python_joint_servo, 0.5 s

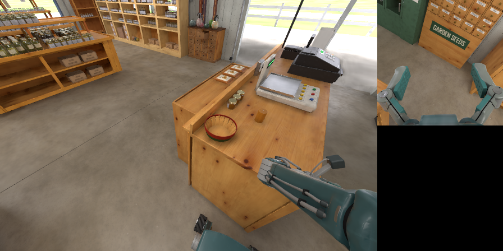R joints -16 -5 144 -82 86 -63, 322 -125 1096, 21 -97 -15, -89 -25 39, 70. Base. Head 30 45. Camera 11 186 1487, 61 36 -70, 50 -87 -1
arm.servo_j([-0.282, -0.080, 2.516, -1.426, 1.508, -1.107])
arm.gripper.move(0.070)
base.move(0.000, 0.000, 0.000)
head.move(0.524, 0.785)

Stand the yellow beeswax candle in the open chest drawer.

arm.servo_j([-0.274, -0.081, 2.516, -1.430, 1.501, -1.107])
base.move(0.037, 0.129, -0.083)
